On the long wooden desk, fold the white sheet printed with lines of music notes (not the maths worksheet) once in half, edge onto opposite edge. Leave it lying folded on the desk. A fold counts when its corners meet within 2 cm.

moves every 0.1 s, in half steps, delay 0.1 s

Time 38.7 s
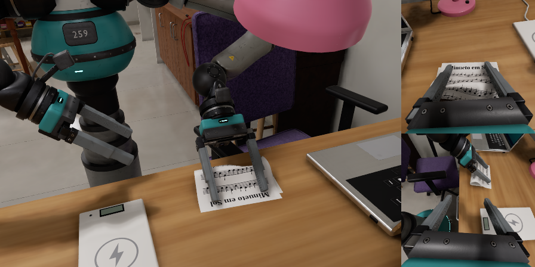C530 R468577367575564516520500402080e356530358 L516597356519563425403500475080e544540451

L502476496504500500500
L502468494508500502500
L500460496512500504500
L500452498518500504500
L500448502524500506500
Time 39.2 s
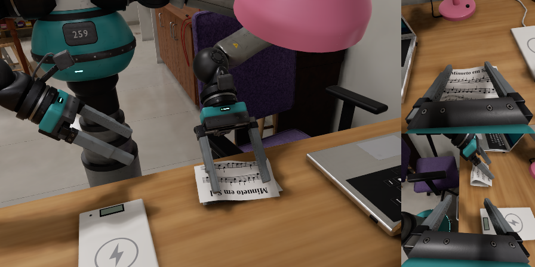C530 R468577367575564516520500402080e356530358 L517589355518569430403500474080e546535449

L498446508528502508500
L494452514526502508500
L494472512516500504500
hold
L500502502502500500500
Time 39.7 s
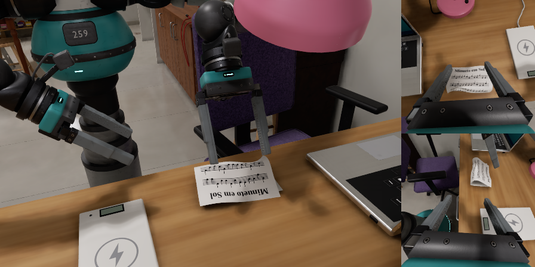C530 R468577367575564516520500402080e356530358 L516578357515582444403500475080e547531444

hold
hold
L500484506506500502500
L496470514514500504500
L494464530520500506500
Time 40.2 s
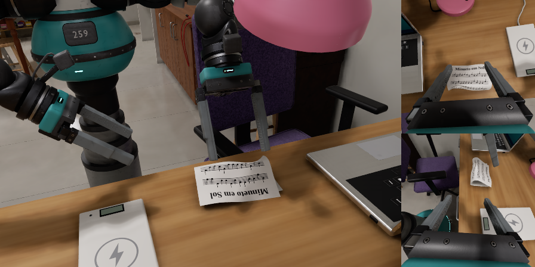C530 R468577367575564516520500402080e356530358 L516575358513585449403500475080e547529443

L492466542522502506500
L492472542520500504500
L492480532516500502500
L496490518508500502500
hold
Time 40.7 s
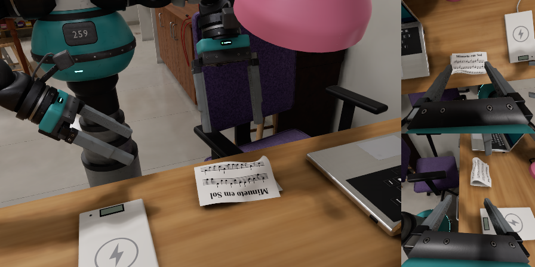C530 R468577367575564516520500402080e356530358 L514568367510592462403500475080e547526443

hold
hold
hold
L500500500
hold
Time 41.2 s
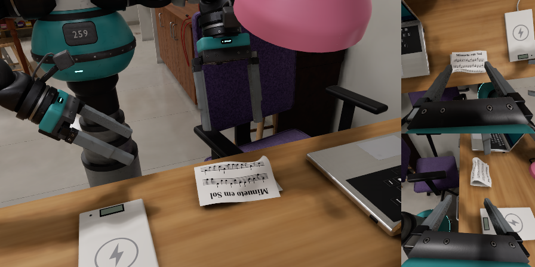C530 R468577367575564516520500402080e356530358 L514568367510592462403500475080e547526443

hold
hold
hold
hold
hold
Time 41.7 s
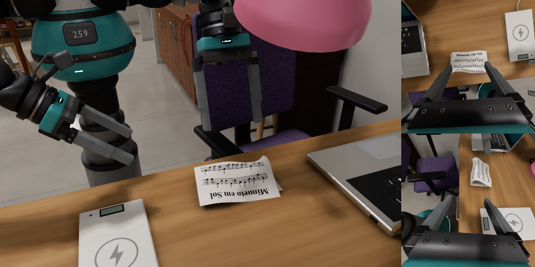C530 R468577367575564516520500402080e356530358 L514568367510592462403500475080e547526443

done
